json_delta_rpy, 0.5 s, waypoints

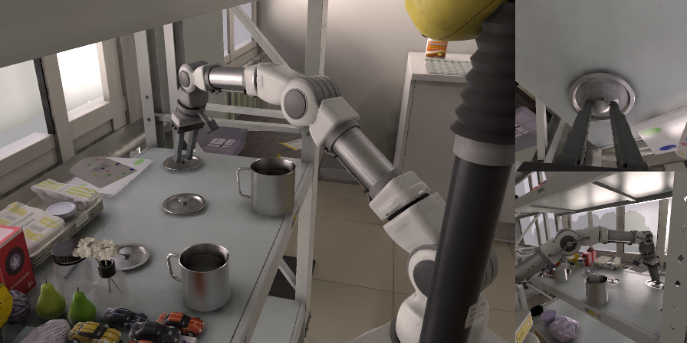R 733 160 23, 34 6 -94, -17 99 0, 25. Camera -330 539 485, 79 -45 -41, -49 -87 0

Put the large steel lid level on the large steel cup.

{"arm": {"position": {"x": -28.6, "y": -10.3, "z": 36.0}, "rotation": {"roll": 0.0, "pitch": 0.0, "yaw": 6.3}, "grip": 0.00}}
